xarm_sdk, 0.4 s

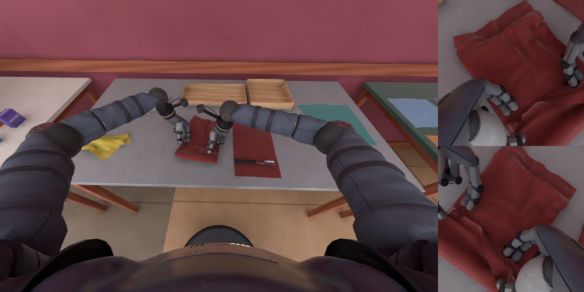R 497 40 38, -54 32 -78, 83 1 -56, 35, tips 15 22 124, 24 72 125, 6 72 125, -10 41 66, -21 39 60. L 549 167 33, -62 -8 -78, -75 33 57, 35, tips 15 -22 124, 23 -71 125, 6 -72 126, -10 -40 66, -21 -39 60. Base. Head 0 54. Camera 123 0 584, 58 0 -81, 0 -100 0
right.set_servo_cartesian([497.2, 40.5, 38.2, -144.1, -15.7, 79.7])
right.set_gripper_position(307)
right.move_thumb(15.0, 21.9, 124.4)
right.move_index(24.0, 71.6, 125.3)
right.move_middle(6.1, 71.6, 125.0)
right.move_ring(-9.8, 40.6, 65.9)
right.move_little(-21.4, 39.3, 59.7)
left.set_servo_cartesian([549.4, 166.8, 32.9, 143.7, -15.7, -102.5])
left.set_gripper_position(307)
left.move_thumb(15.0, -21.9, 124.3)
left.move_index(23.3, -71.2, 125.0)
left.move_middle(5.9, -71.9, 125.7)
left.move_ring(-9.7, -39.9, 65.9)
left.move_little(-21.1, -39.4, 59.7)
base.move(0.0, 0.0, 0.0)
head.move(0.0, 54.4)

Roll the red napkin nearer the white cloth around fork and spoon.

right.set_servo_cartesian([512.0, 36.4, 50.6, -147.9, -15.4, 80.7])
right.move_thumb(15.0, 21.9, 123.9)
right.move_index(24.0, 72.1, 126.2)
right.move_middle(6.0, 71.7, 124.9)
right.move_ring(-9.8, 40.6, 66.1)
right.move_little(-21.2, 38.6, 59.6)
left.set_servo_cartesian([563.7, 162.9, 46.1, 147.9, -15.5, -103.7])
left.move_thumb(15.0, -22.0, 124.4)
left.move_middle(5.8, -72.0, 125.7)
left.move_ring(-9.8, -39.9, 65.4)
left.move_little(-20.9, -39.4, 59.9)
